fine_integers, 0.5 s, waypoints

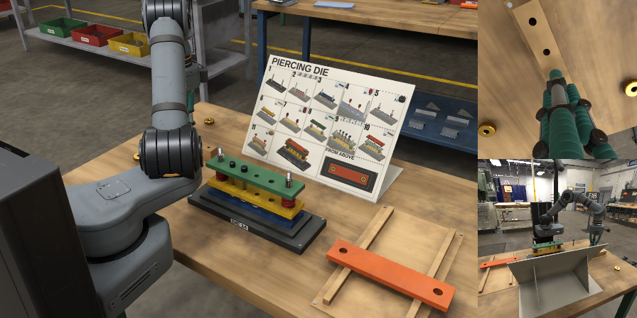R 549 231 81, 1 0 -100, -95 -32 -1, 17. Base. Camera -294 -560 686, 69 50 -53, 57 -82 -3
54949,23054,8086,-25422,18326,-77,1687,0,0,0

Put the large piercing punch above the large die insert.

54394,21962,18477,-25414,18320,-66,912,-1,-2,0
